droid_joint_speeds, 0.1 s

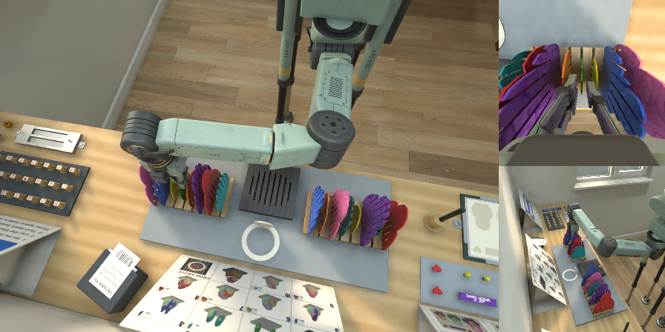R joints -7 106 81 85 74 100 99, 663 -335 932, 0 0 -100, 2 -100 0, 15. Torso joints 580. Camera 870 -55 1650, -36 -14 -92, -22 97 -6

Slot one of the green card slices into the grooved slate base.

[-0.01, -0.03, 0.03, 0.03, 0.03, -0.04, 0.00, 0.87, 0.000]
